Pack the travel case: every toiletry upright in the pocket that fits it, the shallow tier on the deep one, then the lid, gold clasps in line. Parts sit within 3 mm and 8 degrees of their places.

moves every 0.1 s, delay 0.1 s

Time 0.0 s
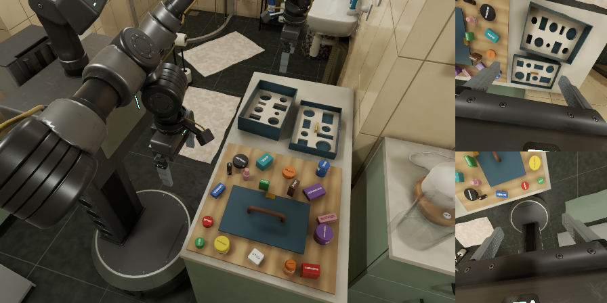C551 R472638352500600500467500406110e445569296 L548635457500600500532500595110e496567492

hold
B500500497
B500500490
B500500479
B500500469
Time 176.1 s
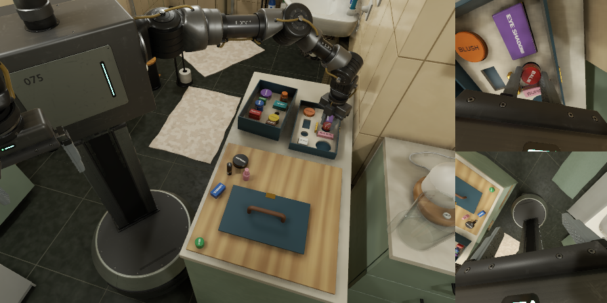C551 R422605316500600500417499445110e367537288 L601710457500600500566500425034e547606461

L499501499
L499502500
L499504500
L499506499
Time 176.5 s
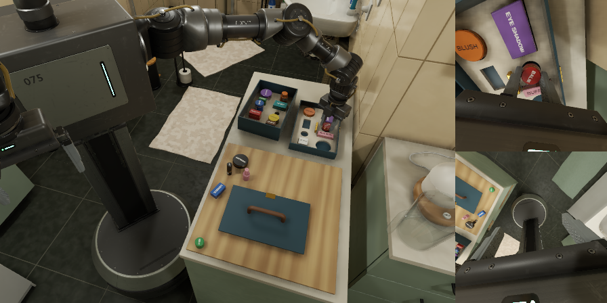C551 R422605316500600500417499445110e367537288 L600710457500600500566500425034e547607461

L500506499
L500505500
hold
L500505499
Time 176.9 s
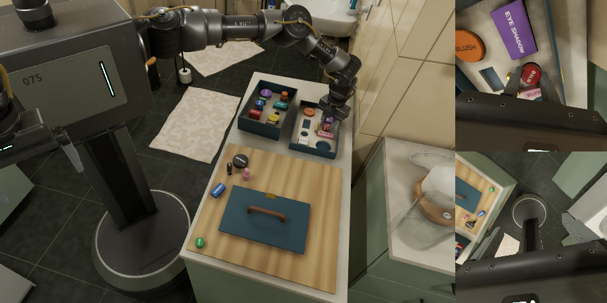C551 R421605316500600500417500445110e367537287 L600711457500600499566500425034e547607461

hold
L500500500
hold
hold
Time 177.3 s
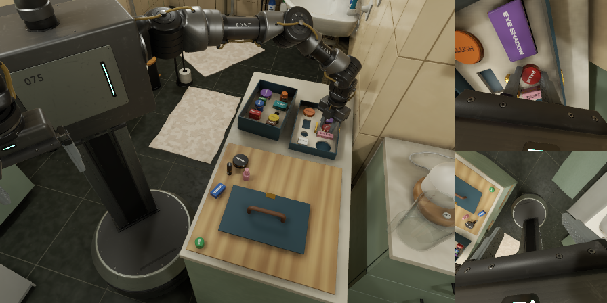C551 R422605316500600500417499445110e367537288 L601713457500600500566500425034e547608460

L500500500500500500514
L500500500500500500506
hold
hold
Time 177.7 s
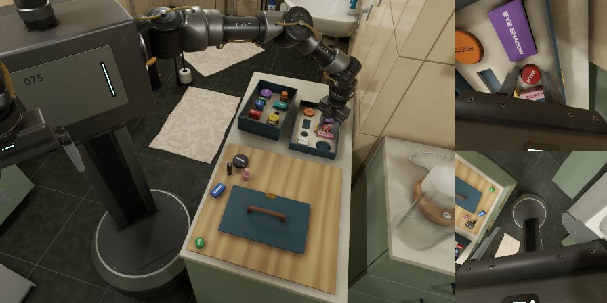C551 R422605316500600500417499445110e367537288 L601713457500600500566500425039e547608460

hold
hold
hold
L500498500
L500495499
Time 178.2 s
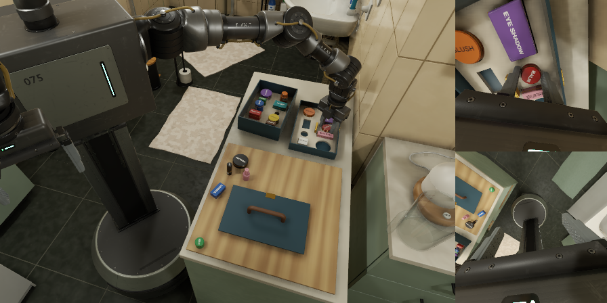C551 R422605316500600500417499445110e367537288 L601713457500600500566500425040e547608460

L499488499
L498482500
L498476500
L498473499
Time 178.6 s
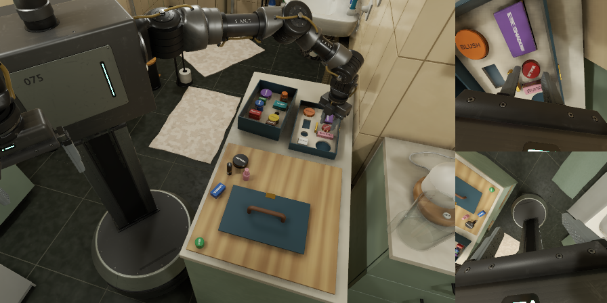C551 R422605316500600500417499445110e367537288 L600708457500600500566500425040e546605463

L499473498
L499477494
L500485487500501500500
L500492478500502500505
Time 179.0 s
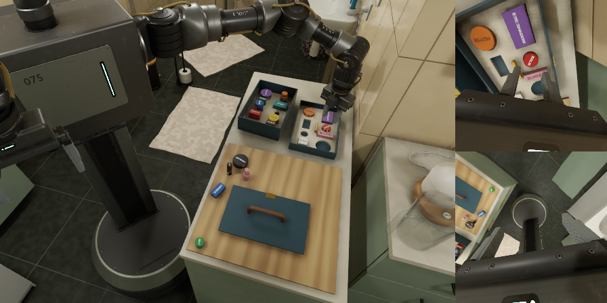C551 R422605316500600500417499445110e367537288 L600698456500600500566500425040e545601467

L499497468500502500500
L498498460501502500500
L494499453500503501500
L491500450500503500497
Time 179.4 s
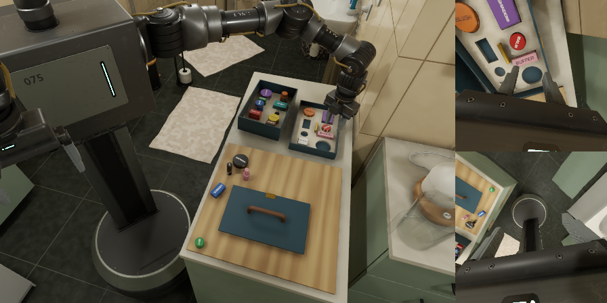C551 R422605316500600500417499445110e367537288 L600695444500600500564500423045e546600463

L489501449500503500500
L487501451
L484500451500502500500
L481500453500503500500
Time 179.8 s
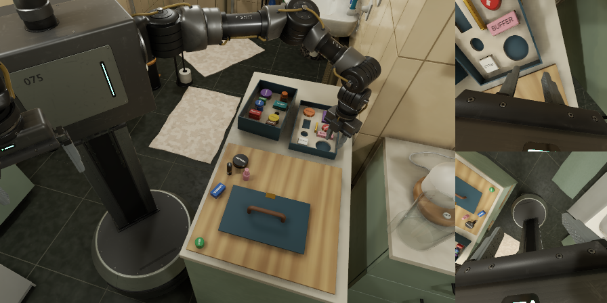C551 R422605316500600500417499445110e367537288 L595696420500600500561500420042e549600454

L479500452
L477500452500502500500
L477499452500503500500
L476499454500503500500
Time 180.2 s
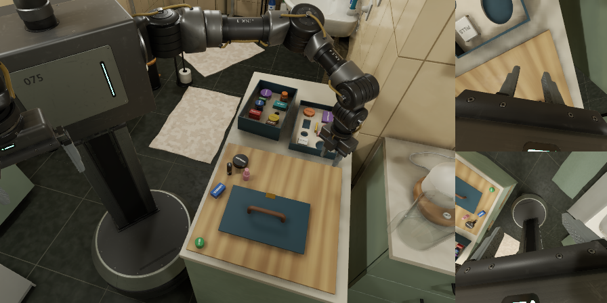C551 R422605316500600500417499445110e367537288 L586696400500600501558500418042e551601445

L474500457499503500500
L472501460499503501500e502498475
L470501461500502501500
L468501460500502500500
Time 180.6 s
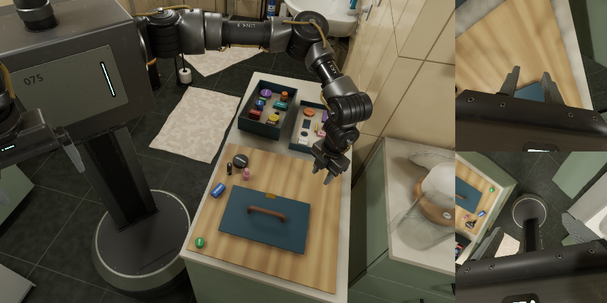C551 R422605316500600500417499445110e367537288 L575696382500600500554500416042e552601434

L467500461500503500500
L467499462500503500500
L465499464500503500500
L463499465
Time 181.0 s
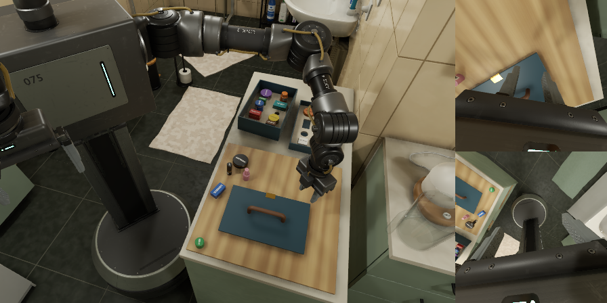C551 R422605316500600500417499445110e367537287 L561696366500600500551500414042e552601422

L461499468500502500500e495500470
L459498470500503500500e494499470
L457498473500503500500e493500471
L456499474500503501500
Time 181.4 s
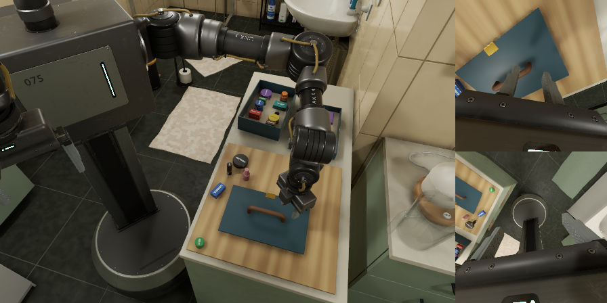C551 R422605316500600500417499445110e367537288 L547696354501600500548500412042e550602409

L455501476
L453501477500502500500e488496466
L452500479500503500500e486493464
L452499480500503500500e484496464
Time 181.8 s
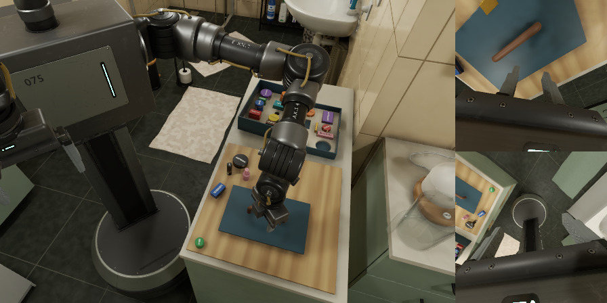C551 R422605316500600500417499445110e367537288 L526696343501600500545500411042e546602396

L451500484500503500500
L450503488500503500500
L449502491500503501500e480496467
L451500493500502501500e478492466
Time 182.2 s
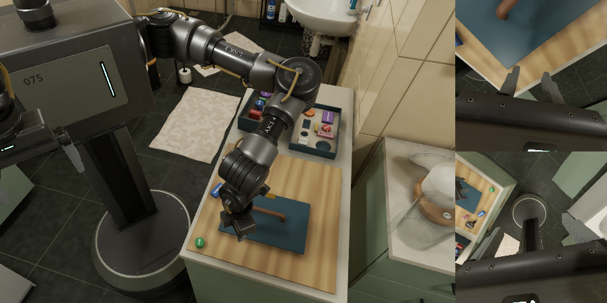C551 R422605316500600500417499445110e367537287 L505696336501600500541500409042e539603382

L453499495500502500500
L456501497500503500500
L463502499
L472504501500502500500
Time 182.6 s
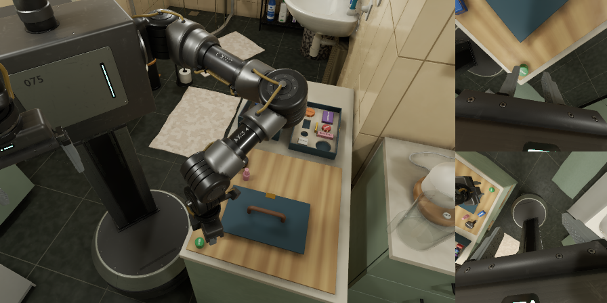C551 R422605316500600500417500445110e367537288 L486696334501600500538500407042e530601369

L483507502
L491512501
L497518501
L499522500
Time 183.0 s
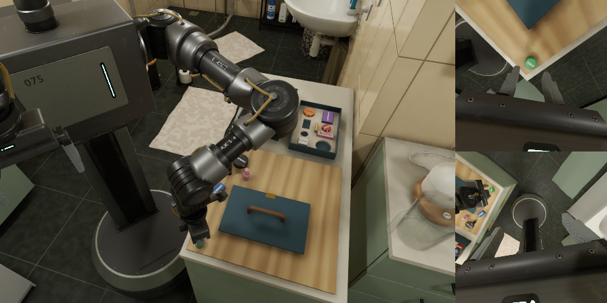C551 R422605316500600500417500445110e367537288 L480700335501600500537500407042e525605364

L500524500
L500523501
L500520501
L500516501
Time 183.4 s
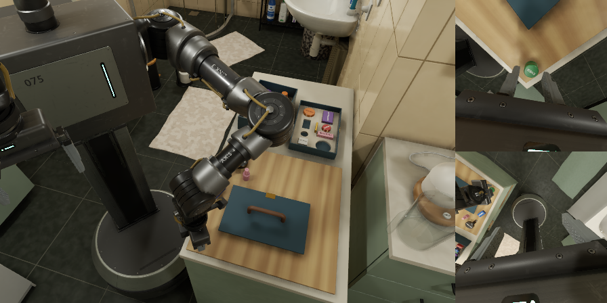C551 R422605316500600500417500445110e367537288 L480710335501600501537500407042e524612364

L500511500
L500506500
hold
hold
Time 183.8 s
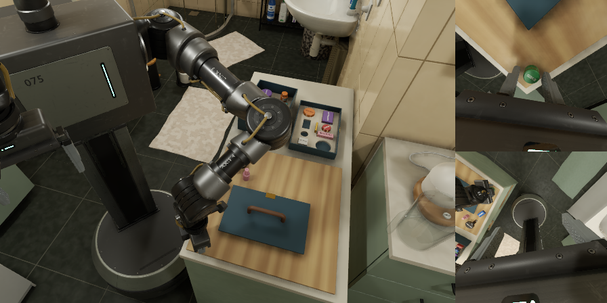C551 R422605316500600500417500445110e367537288 L480714335501600500537500407042e523616364

hold
L500498500
L501498500500500500460
L501498500500500500460
L500499500500500500460
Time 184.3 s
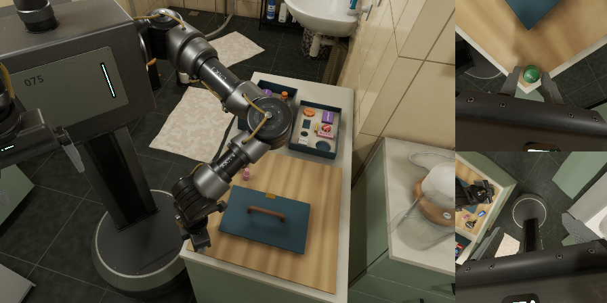C551 R422605316500600500417500445110e367537288 L480714335501600500537500407032e523616364

hold
hold
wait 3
L500498500e500495499
L499494500
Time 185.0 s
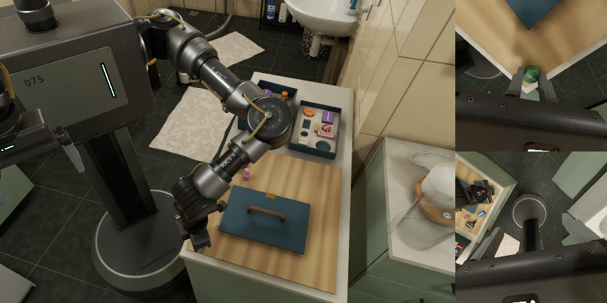C551 R422605316500600500417500445110e367537288 L480713335501600500537500407027e524616364

L499487500
L500481500
L500475500
L499472500
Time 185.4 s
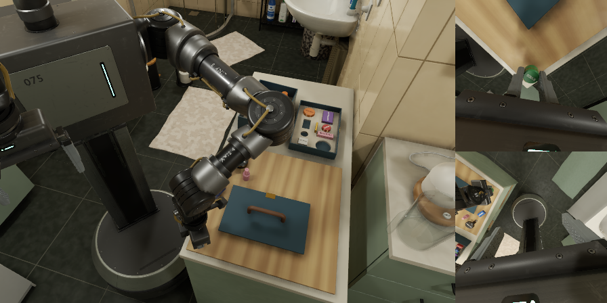C551 R422605316500600500417500445110e367537288 L480708335501600500537500407027e524611364

L500473501
L500478501
L501485501e501484500
Re499500500 L501491500e500485499
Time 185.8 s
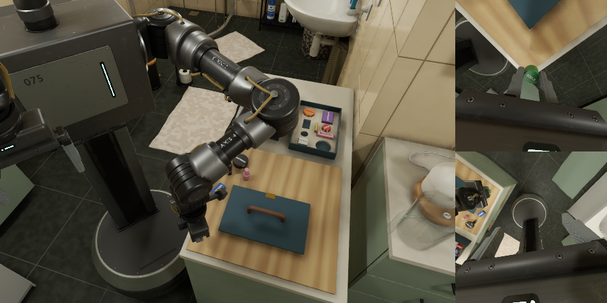C551 R422605316500600500417500445110e367537288 L479697335501600500537500407027e525604364

Le501491499
hold
hold
hold
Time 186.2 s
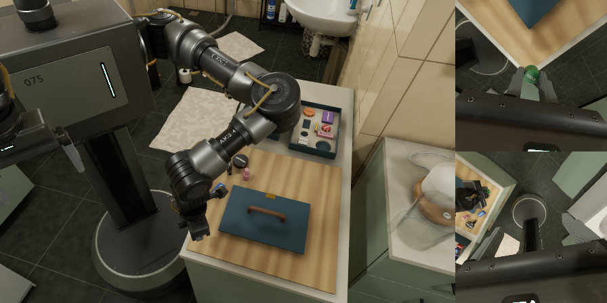C551 R422605316500600500417500445110e367537288 L480695335501600500537500407027e525600364

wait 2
B500500504
B500500515
L500500501 B500500530
L501500502 B500500545
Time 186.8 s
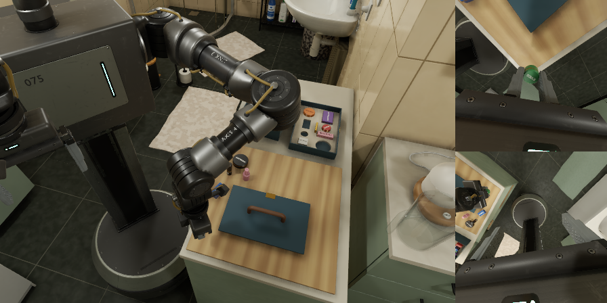C551 R424605317500600500418500442110e369537287 L481696337501600500539500408027e526600366

R503500502 L502500502 B500500557
B500500565
B500500571
B500500572
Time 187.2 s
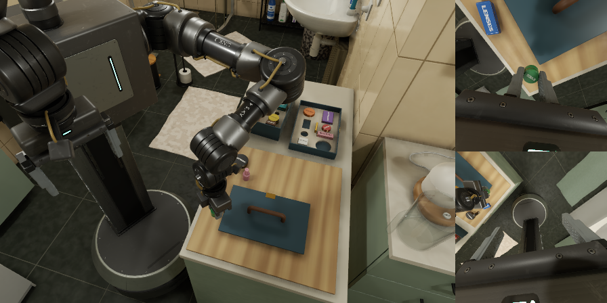C551 R441605324500600500430500429110e389537285 L493696354501600501555500416027e531600388

B500500568
B500500563
B500500552
B500500540
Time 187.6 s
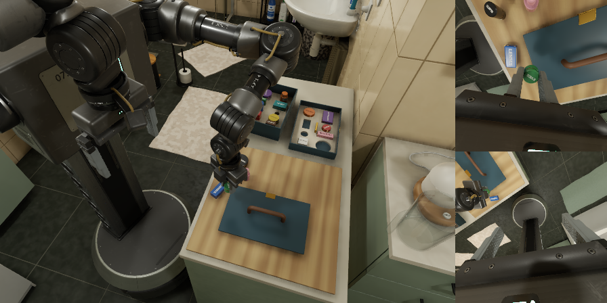C551 R456605335500600499445499416110e414537287 L502696375500600500570500429027e533600417

B500500524
R498500498 B500500509
L499500498
hold
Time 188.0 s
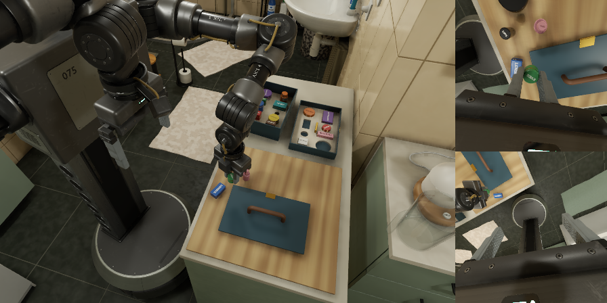C551 R461605339500600499450499413110e424537289 L504696382500600500575500433027e531600428

hold
hold
hold
L502500501
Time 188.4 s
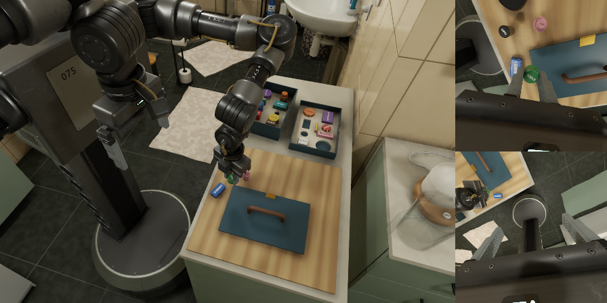C551 R460605339500600500450500413110e424537289 L504696381501600501574500433027e531600428

L505499501
L513499503500499500500
L521499506500498500500
L530500511500497500500
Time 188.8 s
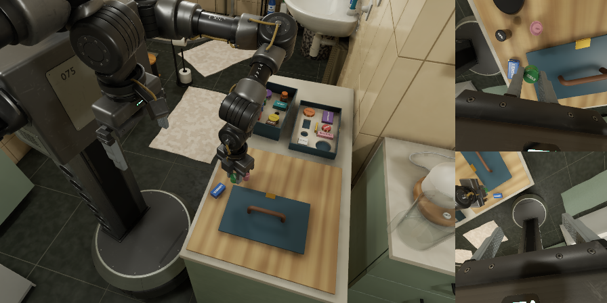C551 R460605339500600500450500413110e424537289 L506695382501600501575500433027e532600429

L536500516500497500500
L542500520500497500500
L544498522500497499500
L545497524500497499500
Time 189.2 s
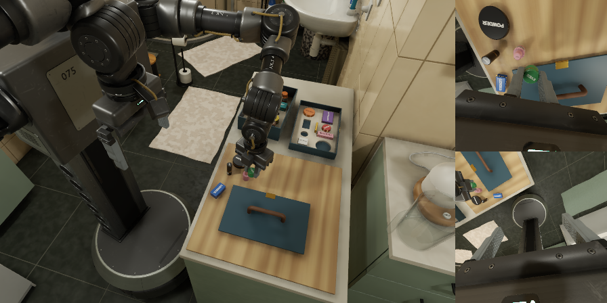C551 R460605339500600500450500413110e424537289 L523696389500600501578501437027e534599440

L543497526500497500500e504493529
L540498527500497500500e502494527
L539499528500497499500e502495526
L538500531500497499500e500497525
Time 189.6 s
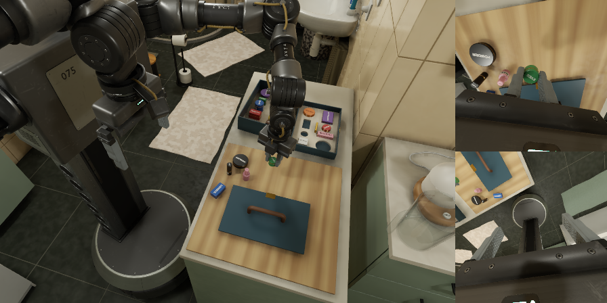C551 R460605339500600500450500413110e424537289 L540695400500600501580500440027e536597452

L539499534500497500500
L536500536500497500500
L533501538500497500500
L531500541500497499500
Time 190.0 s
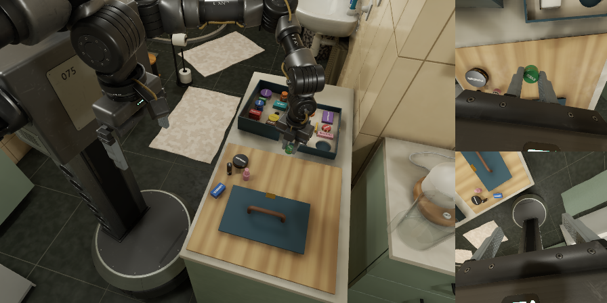C551 R460605339500600500450500413110e424537289 L556695414500600501583500444027e536596463

L531499542500497499500
L529499542500497499500
L527500543500497500500e496497519
L523500542500497500500
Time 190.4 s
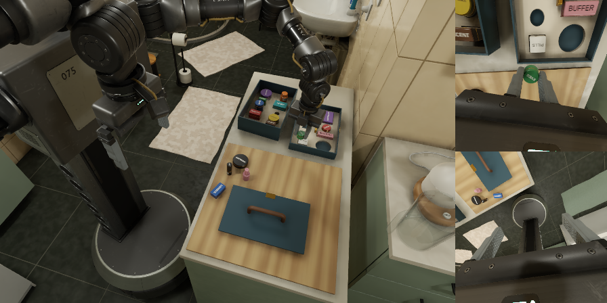C551 R460605339500600500450500413110e424537289 L568695432501600500585500447027e534596473

L519500539500497500500
L514503533500497500500
L512506525500497499500
L507514517
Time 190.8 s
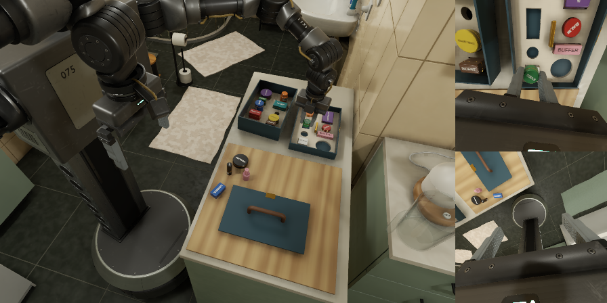C551 R460605339500600499450499413110e424537288 L576695447500600500587500451027e533596480

L503521511
L501525505
L501525500500500500500
L500519499
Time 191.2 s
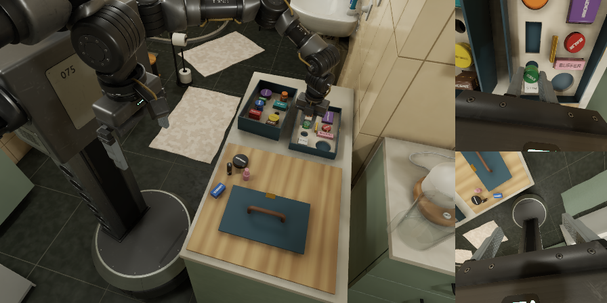C551 R460605339500600499450500413110e424536288 L577703451501600500588499452027e533601481

L499511499
hold
hold
L500500500
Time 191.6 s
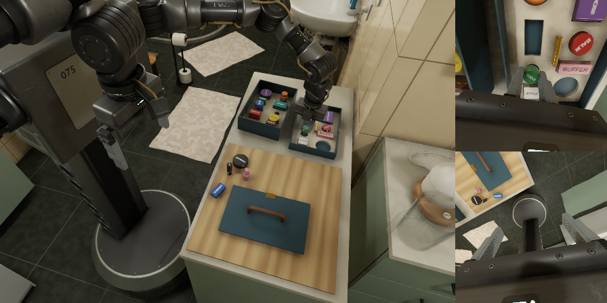C551 R460605339500600499450500413110e424536288 L577708451501600500588499452027e533605479

hold
L500500500
L500500500
L500501499
L500502498
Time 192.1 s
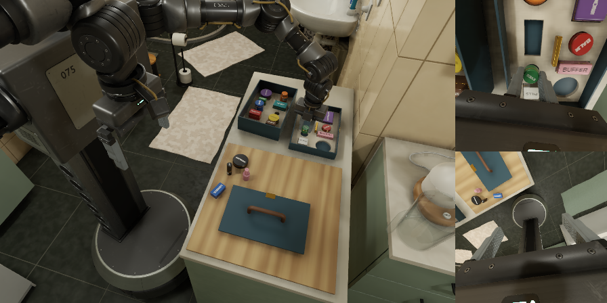C551 R460605339500600499450499413110e424536288 L577709451501600500588499452027e533605479

L501504497
L501504498
L501504498
hold
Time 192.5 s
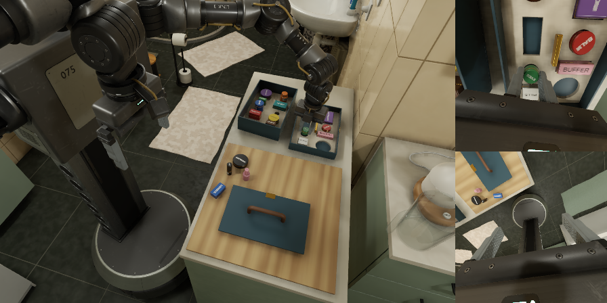C551 R460605339500600500450500413110e424536288 L578710450501600500588500452027e533606478

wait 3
L499500500
hold
L499500500
hold
L499501500
L500503500
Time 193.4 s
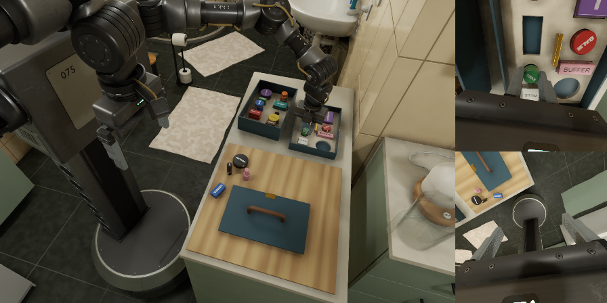C551 R460605339500600499450500413110e424536288 L577711450501600500588499452027e533606478

L500505500
L500504500
L500503500
hold
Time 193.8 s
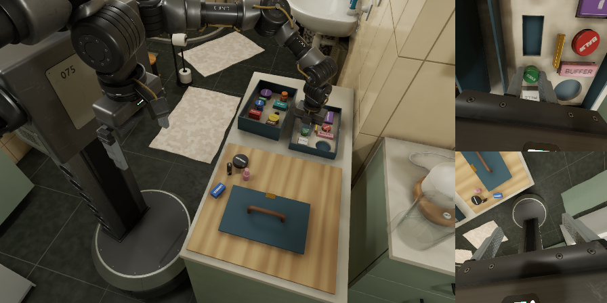C551 R460605339500600499450500413110e424536288 L577712450501600500588500452027e533608477

hold
hold
L500500499500500500514
L500500499500500500506
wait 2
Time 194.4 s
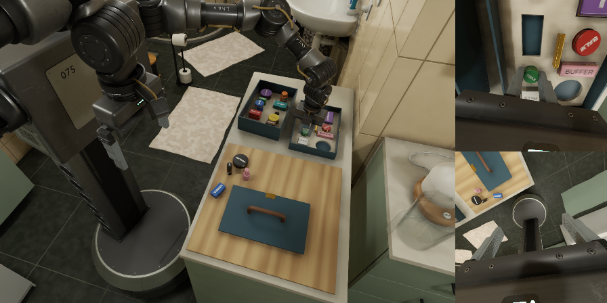C551 R460605339500600499450500413110e424536288 L577713450501600500588500452027e533608477

hold
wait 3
L500498500
L500494501
L500487501
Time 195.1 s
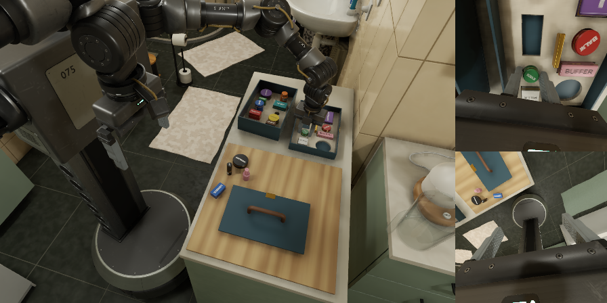C551 R460605339500600499450499413110e424536288 L577712450501600500588500452033e533608477

L499481501
L499475501
L500473501e500479506
L500475499e500480503
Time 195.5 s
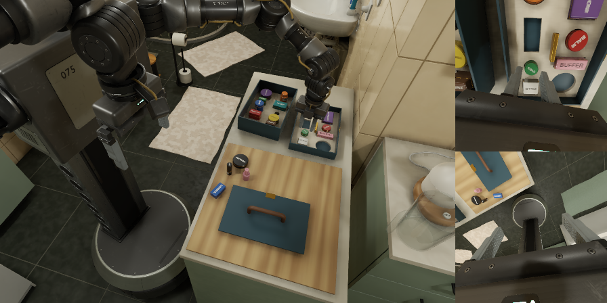C551 R460605339500600499450499413110e424536288 L577704450501600500588499452033e533603480

L498478495e500487502
Re500500500 L495485487e501492497
L491493480500501501508
L485498471500502501500
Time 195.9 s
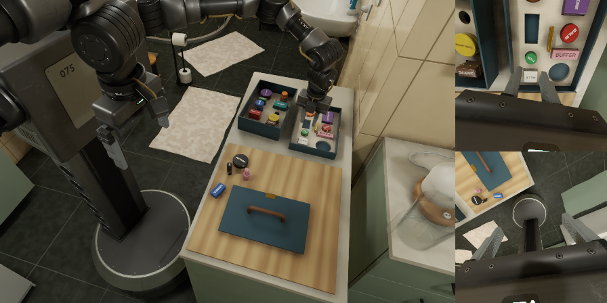C551 R460605339500600499450499413110e425536288 L577696448501600500588499452033e533597481

L482497464500502500500
L477501460500502500500
L474502459500502500500
L471501459500502500500
